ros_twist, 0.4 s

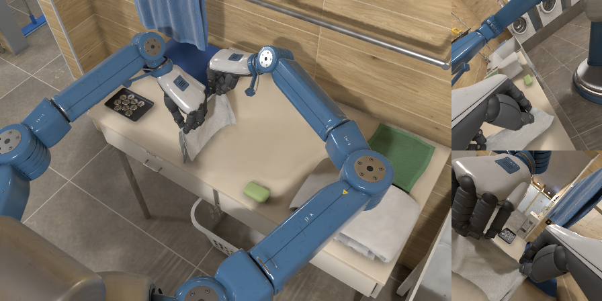R 846 -388 1057, 24 26 -94, 61 71 35, 0, tips 21 57 177, 30 75 179, 6 72 177, -18 70 173, -39 73 155. L 707 -264 1057, 6 8 -99, 65 75 10, 0, tips 21 -56 178, 29 -76 179, 6 -73 179, -18 -70 173, -39 -73 155. Camera -199 -312 2051, 62 -5 -79, -16 -98 -7

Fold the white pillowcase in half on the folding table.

right_twist: {linear: {x: 0.000, y: 0.000, z: 0.000}, angular: {x: 0.00, y: 0.00, z: 0.00}}
right_gripper: {position: 0.000}
right_thumb: {thumb_x: 0.000, thumb_y: 0.000, thumb_z: 0.000}
right_index: {index_x: 0.000, index_y: 0.000, index_z: 0.000}
right_middle: {middle_x: 0.000, middle_y: 0.000, middle_z: 0.000}
right_ring: {ring_x: 0.000, ring_y: 0.000, ring_z: 0.000}
right_little: {little_x: 0.000, little_y: 0.000, little_z: 0.000}
left_twist: {linear: {x: 0.000, y: 0.000, z: 0.000}, angular: {x: 0.00, y: 0.00, z: 0.00}}
left_gripper: {position: 0.000}
left_thumb: {thumb_x: 0.000, thumb_y: 0.000, thumb_z: 0.000}
left_index: {index_x: 0.000, index_y: 0.000, index_z: 0.000}
left_middle: {middle_x: 0.000, middle_y: 0.000, middle_z: 0.000}
left_ring: {ring_x: 0.000, ring_y: 0.000, ring_z: 0.000}
left_little: {little_x: 0.000, little_y: 0.000, little_z: 0.000}
